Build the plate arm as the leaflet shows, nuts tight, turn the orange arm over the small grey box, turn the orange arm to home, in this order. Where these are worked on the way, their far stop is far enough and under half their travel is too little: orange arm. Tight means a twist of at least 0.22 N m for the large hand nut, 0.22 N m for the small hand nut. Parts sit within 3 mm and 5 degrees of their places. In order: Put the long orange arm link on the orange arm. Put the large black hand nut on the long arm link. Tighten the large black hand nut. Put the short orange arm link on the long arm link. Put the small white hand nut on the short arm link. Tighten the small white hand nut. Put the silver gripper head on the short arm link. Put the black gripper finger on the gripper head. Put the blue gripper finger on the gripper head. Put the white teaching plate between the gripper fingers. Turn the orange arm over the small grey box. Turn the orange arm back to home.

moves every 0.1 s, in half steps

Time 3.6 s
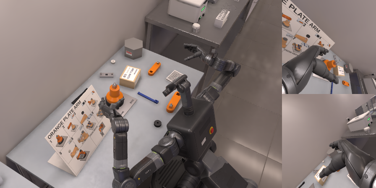C547 R586767594404526510505479598096t515488623i521606624m504606625r487607622l472604602e676807608 L478784502526515596593470480096t515512623i521394624m504394625r487393622l472396602e499829401

R503498499 L503498499
R504494497 L504492497
R506484497e508486493 L505482496e502488501
R507470495502500501500e515472490 L507468495501500503500e506474497
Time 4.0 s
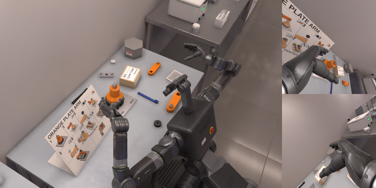C547 R587765594404526510505479598096t515488623i521606624m504606625r487607622l472604602e677807608 L478782502526515596593470480096t515512623i521394624m504394625r487393622l472396602e499829402

R510458494e521458487 L507456495e513460493
R507452495501500503500e521448487 L508448498e511452497
R506442497e526438482 L504440497e507446504
R503438499e525430480 L503436499500500500500e502446508
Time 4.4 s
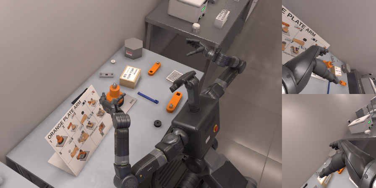C547 R588755593404525510505479598096t515488623i521606624m504606625r487607622l472604602e681797605 L479771501526515596594471479096t515512623i521394624m504394625r487393622l472396602e500820401

R501438498e525430480 L500438500e503448506
R500446500e521438482 L500446500e508448502
R500452500e520442486 L500452500e509452500
R502452501e520444486 L500452500e509452500
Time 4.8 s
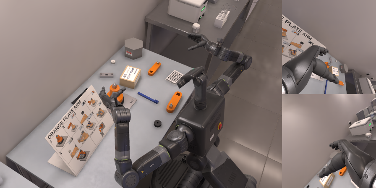C547 R588744593404525510505478598096t515488623i521606624m504606625r487607622l472604602e685784601 L479761501526514596594471479096t515512623i521394624m504394625r487393622l472396602e501810402

R500454500e519444487 L500452500e510454499
R500454500e517442487 L500452500e510452499
R500452500e518442485 L499454502e508454502
R499454502e518442485 L499456502e508454502
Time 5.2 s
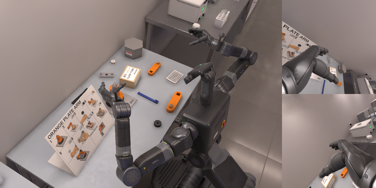C547 R588737593404525510505479598096t515488623i521606624m504606625r487607622l472604602e689773598 L479753501526514596594471479096t515512623i521394624m504394625r487393622l472396602e503801402

R499454502e517442487 L499456502e508456502
R499454502e517440487 L499454502e509452500
R499452502e517438487 L499452502e508452502
R498452503e516436484 L497452501e508450502
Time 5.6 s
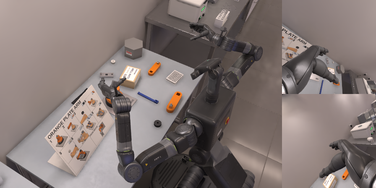C547 R588728593404525510505479598096t515488623i521606624m504606625r487607622l472604602e692762595 L479744501526514596594471479096t515512623i521394624m504394625r487393622l472396602e504792403

R496450503e516434484 L496450503e506450506
R496450503e515434486 L496452503e504452505
R496452503499500497500e513434485 L498454503e504454505
R498456503e512440486 L496458503499500497500e504456505
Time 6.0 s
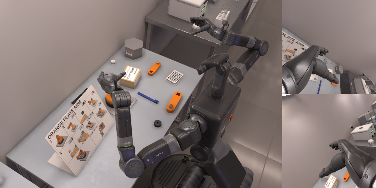C547 R587717593404526510505479598096t515488623i521606624m504606625r487607622l472604602e695749592 L479734502526515596594471479096t515512623i521394624m504394625r487393622l472396602e506783404

R495464504e510446490 L496464503e506460501
R496474503e507458495 L496476503e507468499
R496488503e505474496 L496488503
hold
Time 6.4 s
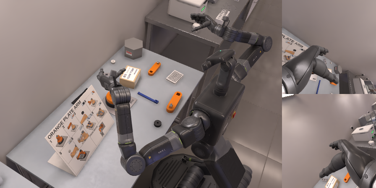C547 R587713594404526510505479598096t515488623i521606624m504606625r487607622l472604602e697740591 L478730502526515595593470479096t515512623i521394624m504394625r487393622l472396602e507776404

hold
L499498502
R499496502
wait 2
Lr500503501
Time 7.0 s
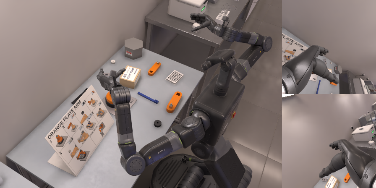C547 R587713594404526510505479598096t515488623i521606624m504606625r487607622l472604602e697740591 L478730502526515595593470479096t515512623i521394624m504394625r487393622l472396602e507776404

Li501500500m501500500r500525500l501510505
Li502500500m502500500r501555484l504540505
Li502500500r502557458l507562483
Lr502535448l506549456
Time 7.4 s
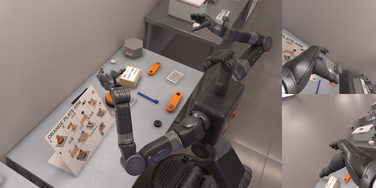C547 R587713594404526510505479598096t515488623i521606624m504606625r487607622l472604602e697740591 L478730502526515595593470479096t515512623i523395624m506394625r488450603l476440605e507776404

Lr501511468l503521457
Ll500501479
Lr501500498l500500495
L496502500497500501500t500497501i500506501m500503500r500499495l500500496
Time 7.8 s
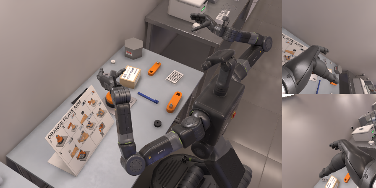C547 R587713594404526510505479598096t515488623i521606624m504606625r487607622l472604602e697740591 L478730502526515595593470479096t515512623i523394624m506394625r490460570l478461564e507776404

L480512495492502502500t500491501i500512501m500509500
L462526490482506504500t500488501i500514500m500512500
L446536486473510508500t500488500i501511500m500512500
L441540483466512511500t500489500i501512500m500512500
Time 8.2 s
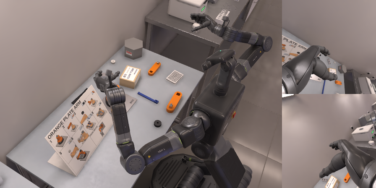C547 R587713594404526510505479598096t515488623i521606624m504606625r487607622l472604602e697740591 L472734500529525593593471479076t515500624i523410625m506406625r490459566l478461560e506776405

L440540484464512512500t500487500i500513500m500512500
L444538485463512513500t500486500i500512500m500512500
L450534488462512515500t500488500i500505500m500511500
L451530489462514515500t500497500i500503500m500505500
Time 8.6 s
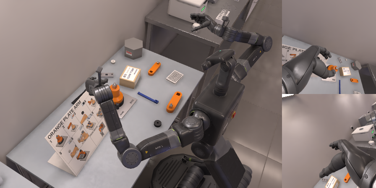C547 R587713594404526510505479598096t515488623i521606624m504606625r487607622l472604602e697740591 L462743496533549581594474478046t515484624i524424625m506422625r490459566l478461560e502772411

L455530491463514516500t500498500m501504500
L457530492463512516500t500497500i500503500
L458530490464512519500t501485497i499508499m500508498r500500498l501499498
L459528491464512519500t500497500i500501500m500502500r501500500l501500500
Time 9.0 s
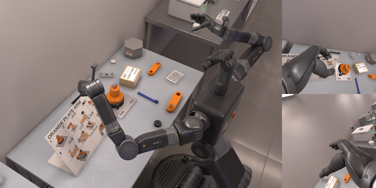C547 R587713594404526510505479598096t515488623i521606624m504606625r487607622l472604602e697740591 L454749494533568566594477475039t515480624i524427625m507426625r490459566l478461560e499767418

L459530491464514519500t500503500i500497500m500498500r500500501
L459530491465514522500t499507501l500500501
L459530491467512523500
L458532490467512523500
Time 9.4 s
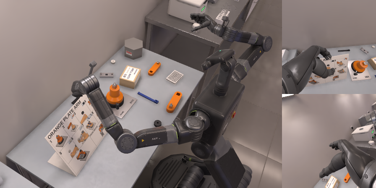C547 R587713594404526510505479598096t515488623i521606624m504606625r487607622l472604602e697740591 L445756491527586542594485470040t515480624i524426625m507426625r490460566l479461560e498764424

L458534490467512523500
L458534490467514523500
L456538489468514524500
L451542489469512526500
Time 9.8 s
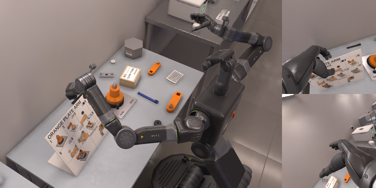C547 R587713594404526510505479598096t515488623i521606624m504606625r487607622l472604602e697740591 L436764488516597520593492464040t515481624i524426625m507425625r490459566l479461560e497762428

L446550486469512526500
L446556486473512524500
L453556485481508517500
L465548489490504510500
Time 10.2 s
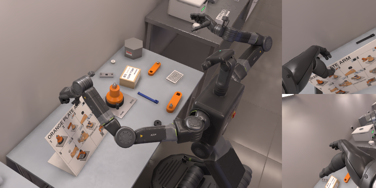C547 R587713594404526510505479598096t515488623i521606624m504606625r487607622l472604602e697740591 L425774485502600502591499458040t515481624i524426625m507425625r490459566l479461560e497765429

L480528491
hold
hold
L502498501
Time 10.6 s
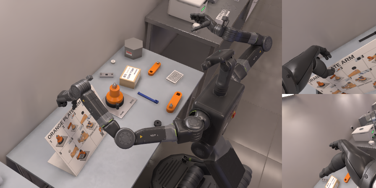C547 R586713594404526510505479598096t515488623i521606624m504606625r487607622l472604602e697740591 L422778484500600500591500458040t515481624i524426625m507425625r490459566l479461560e497766429

hold
hold
L500524500
L501548503
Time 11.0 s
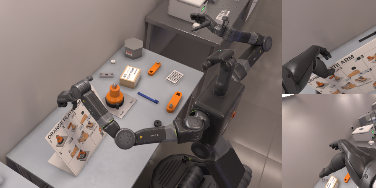C547 R587713594404526510505479598096t515488623i521606624m504606625r487607622l472604602e697740591 L423781484500600500591500458040t515481624i524426625m507425625r490459566l479461560e497767428

L501560503500502500500
L500550500
L500530500
Le502500492
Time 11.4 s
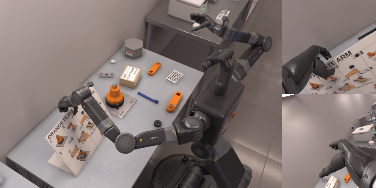C547 R586713594404526510505479598096t515488623i521606624m504606625r487607622l472604602e697740591 L422790484500600500590500457040t515481624i524426625m507425625r490459566l479461560e498772426

hold
hold
hold
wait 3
L500496500
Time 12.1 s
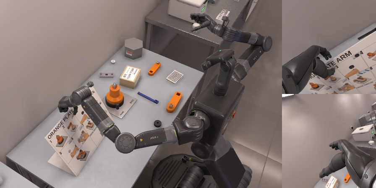C547 R587713594404526510505479598096t515488623i521606624m504606625r487607622l472604602e697740591 L423790484500600500590500457040t515481624i524426625m507425625r490459566l479461560e498771425

hold
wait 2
Lt500497500i500502500m500502500
Lt500495500i500504500m500504500
Lt500495500i500504500m500504500
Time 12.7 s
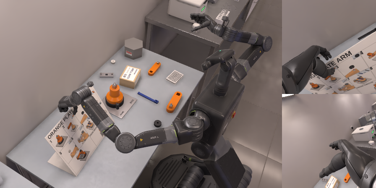C547 R587713594404526510505479598096t515488623i521606624m504606625r487607622l472604602e697740591 L422789484500600500590500457036t515478624i524428625m507427625r490459566l479461560e498771425

Lt500496500i500504500m500504500
Lt500496500i500504500m500504500
Li500504500m500504500
Lt500496500i500504500m500504500
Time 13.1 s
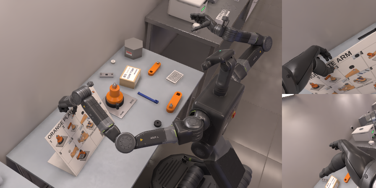C547 R587713594404526510505479598096t515488623i521606624m504606625r487607622l472604602e697740591 L422789484500600500590500457025t515473624i524433625m506433625r490459566l479461560e498771425

Lt500496500i500504500m500504500
Lt500496500i500504500m500504500
Lt500496500i500504500m500504500
Lt500496500i500504500m500504500
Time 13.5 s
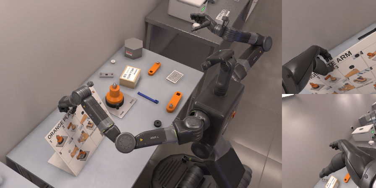C547 R587713594404526510505479598096t515488623i521606624m504606625r487607622l472604602e697740591 L422789484500600500590500457017t515469624i524437625m506437625r490459566l479461560e498771425

Lt500496500i500504500m500504500
Lt500501500i500505500m500504500
Li500505500m500504500
Li500505500m500505500
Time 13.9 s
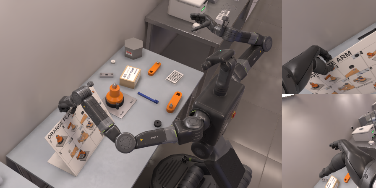C547 R587713594404526510505479598096t515488623i521606624m504606625r487607622l472604602e697740591 L423789484500600500590500457010t515468625i524444625m506443625r490459566l479461560e498771425

Li500505500m500505500
Li500505500m500505500
Lt500495499i500502499m500501499
Lt501485496i498505497m499504497r500500498l500500498
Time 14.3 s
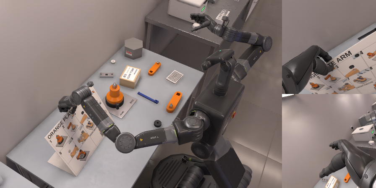C547 R587713594404526510505479598096t515488623i521606624m504606625r487607622l472604602e697740591 L422789484500600500590500457004t515468624i524449626m506448625r490459566l479461560e498771425

Lt502476491i497509495m499508495r500500497
Lt503473489i497513494m499512494r500500497l501500497
Lt503476490r500500497
Lr500500497l501499497
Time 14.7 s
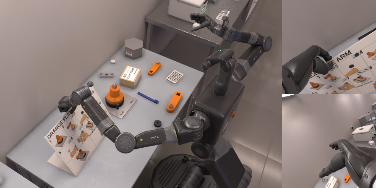C547 R586713594404526510505479598096t515488623i521606624m504606625r487607622l472604602e697740591 L422789484500600500590500457000t516463623i525449624m508449624r490460563l479461557e498771425

Lr500500497
Lr500500497l500500498
Lr500499497l500500498
L498496495
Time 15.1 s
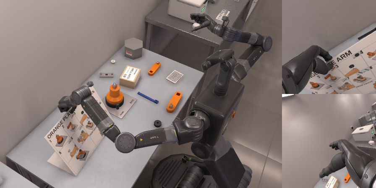C547 R587713594404526510505479598096t515488623i521606624m504606625r487607622l472604602e697740591 L422789484500600500590499457000t516463623i526450624m508449624r490459559l479460554e498771425

L497492485m497511493r500499498l500499498
L490492476
L486494472
L481498476r500499499l500499499
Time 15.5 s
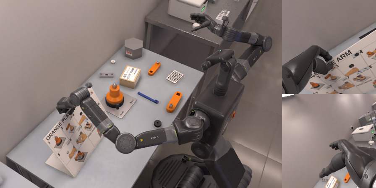C547 R587713594404526510505479598096t515488623i521606624m504606625r487607622l472604602e697740591 L421789480500600500590499457000t516463623i526450624m508449624r490459557l478459552e498770424

L480502479
L482504487501500503500
hold
hold
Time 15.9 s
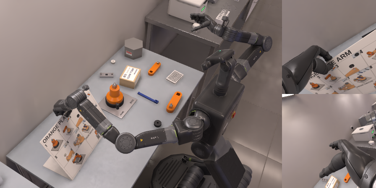C547 R586713594404526510505479598096t515488623i521606624m504606625r487607622l472604602e697740591 L418789478500600500590500457000t516463624i526449625m508449624r490458556l478458551e498770425

hold
L500498500500500500500t502481493i496509496m497509495r500499499
Lt500494498i498503499m499503499r500499500
Lt500501500i500499500m501500500r500501500
Lt500501500m501499500r500501500
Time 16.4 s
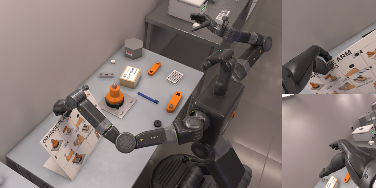C547 R587713594404526510505479598096t515488623i521606624m504606625r487607622l472604602e697740591 L417789478500600500590500457000t516464624i525448625m508449625r490457556l478458551e498770425

Lt500502500i501499499m500498499
Lt500502500i500498500m500498499
Lt500506500i501493500m500493500r500500502l500501501
Lt499511500i499485500m500486500r500500504
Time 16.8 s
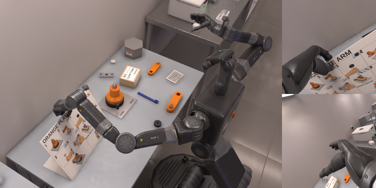C547 R587713594404526510505479598096t515488623i521606624m504606625r487607622l472604602e697740591 L417789478500600500590500457008t516468624i526445625m509445624r490458557l478459551e498770425

Li500486500m499486501r500501503l501502505
Lt499505501i498491501m498491501r500501506l501501504
Lt500500501
Lt500499500r500501504l500500502
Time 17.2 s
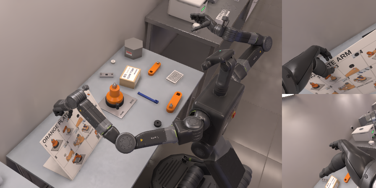C547 R587713594404526510505479598096t515488623i521606624m504606625r487607622l472604602e697740591 L417789478500600500590500457031t515476625i525431626m507431625r490459563l479460556e498770425

Li499500500m499500500r500500502
L500496500r500500502l500500502
L500492500
L502480501l500500502
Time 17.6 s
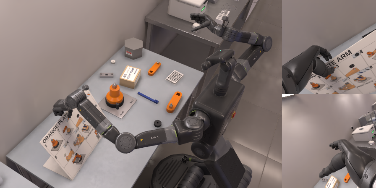C547 R587713594404526510505479598096t515488623i521606624m504606625r487607622l472604602e697740591 L417789477500600500590500457030t515476624i524431626m506431625r490460566l478460558e498770425

L502470501
L502458501
L500454500
L500466500
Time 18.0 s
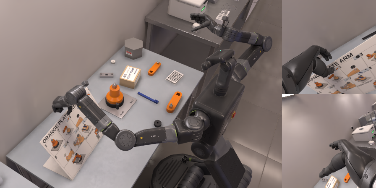C547 R587713594404526510505479598096t515488623i521606624m504606625r487607622l472604602e697740591 L417781477500600500590500457030t515476624i524431626m506431625r490460566l478460559e497767427

hold
hold
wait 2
Ri501500500r500492501l500499501
Ri502500500m501500500r500462496l502480507
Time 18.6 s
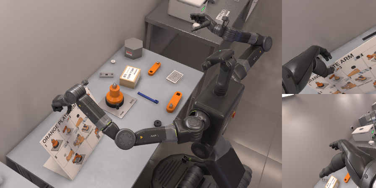C547 R587713594404526510505479598096t515488623i521606624m504606625r487604622l472604602e697740591 L417780478500600500590500457030t515476624i524431626m506431625r490460566l478460559e497766427

Rm502500500r502438470l505448498
Ri502500500m502500500r503449450l507439471
Rr503477453l505462452
Rl502489465
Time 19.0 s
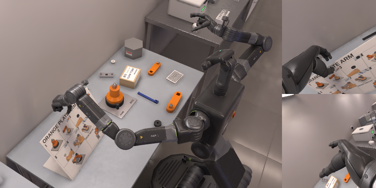C547 R587713594404526510505479598096t515488623i524605624m506606625r490540575l479538576e697740591 L417780478500600500590500457030t515476624i524431626m506431625r490460566l478460559e497766427

Rr500500492l500501484
hold
Rr500500499
R498502499498498499500l500500499
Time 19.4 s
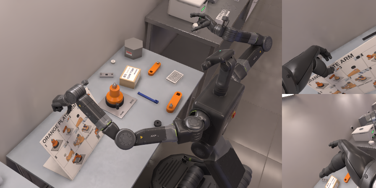C547 R587713594404526510505479598096t515488623i524605624m506606625r490540566l479539560e697740591 L417780478500600500590500457030t515476624i524431626m506431625r490460566l478460559e497766427

R497504496496496500500
R494508494491492500500
R492510491488488500500e499508502
R487514486485484498500e502508501
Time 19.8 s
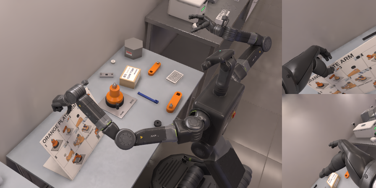C547 R585715592404527503499485599096t515488623i524605624m506606625r490540566l478539560e697741592 L417780478500600500590500457030t515476624i524431626m506431625r490460566l478460559e497766427

R486516480482480499500e501510503
R484516475479478500500e501514507
R484516471474474501500e498518508
R483516465471470502500e497520510
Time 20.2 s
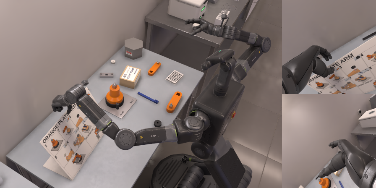C547 R582718588404526487486497599096t515488623i524605624m506606625r490540566l478539560e697744592 L417780478500600500590500457030t515476624i524431626m506431625r490460566l478460559e497766427

R482510458468466505500e496522511
R484504452464464507500e495522513
R487498449460462510500e492526514
R491488447458458513500e492528514
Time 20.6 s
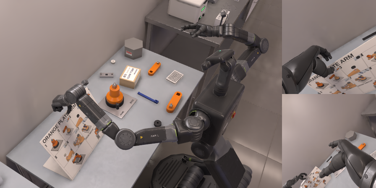C547 R579719576411513457460521589096t515488623i524605624m506606625r490540566l478539560e696747594 L417780478500600500590500457030t515476624i524431626m506431625r490460566l478460559e497766427

R494478446454456516500e488530516
R500466447450456520500e486530517
R504454452444456521500e485530519
R511440460441456524500e482530520
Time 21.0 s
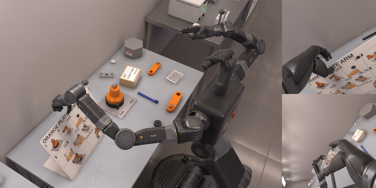C547 R579710565428483433433540562096t515488623i524605624m506606625r490540566l478539560e694753597 L417780478500600500590500457030t515476624i524431626m506431625r490460566l478460559e497766427

R515430474437458526500e479530520
R519422490433462529500e477532521
R520416509428464530500e474530522
R520414530423466530500e471530523
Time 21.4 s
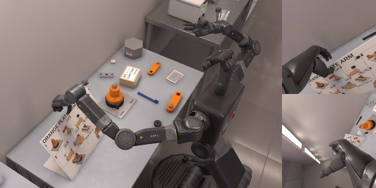C547 R584694564453440436413545522096t515488623i524605624m506606625r490540566l478539560e690759601 L417780478500600500590500457030t515476624i524431626m506431625r490460566l478460559e497766427

R515418550421472527500e469528522
R510428572416476524500e466524524
R500440590413478520500e465522522 Le499498497
R488458606410482513500
